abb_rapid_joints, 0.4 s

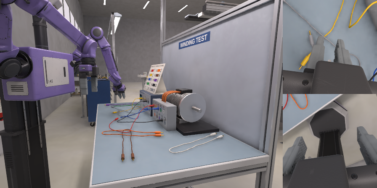R joints 151 25 50 126 -25 -71 88, 350 -78 259, 0 0 -100, 0 -100 0, 94. L joints 152 15 -19 134 67 43 -36, 358 486 139, 8 62 -78, 99 -13 0, 22. Torso joints 769. Base. Camera 708 -796 351, -14 98 -14, 99 14 -1
T_ROB_R: MoveAbsJ [151.3,25.3,49.5,126.3,-24.6,-71.2,87.6], vmax, fine, tool0;
T_ROB_R: g_MoveTo 94.0;
T_ROB_L: MoveAbsJ [151.9,14.9,-18.5,133.5,67.4,42.8,-36.1], vmax, fine, tool0;
T_ROB_L: g_MoveTo 22.3;
Set_torso [768.7];
Set_base [0.0,0.0,0.0];

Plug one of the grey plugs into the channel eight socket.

T_ROB_L: MoveAbsJ [139.5,17.4,-10.7,126.5,78.7,52.7,-30.1], vmax, fine, tool0;
Set_base [0.1,0.0,0.0];
